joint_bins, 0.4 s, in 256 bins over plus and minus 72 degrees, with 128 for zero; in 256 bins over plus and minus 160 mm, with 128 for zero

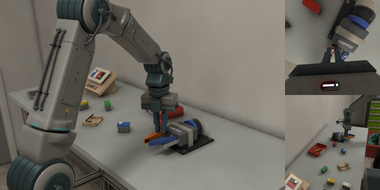R joints -6 22 7 107 -3 51 168, 526 97 71, 1 1 -100, 44 -90 0, 12. Torso joints 455. Camera -204 -649 550, 63 71 -33, 73 -68 -7

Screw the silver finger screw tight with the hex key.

131 128 132 128 125 129 108 29 128
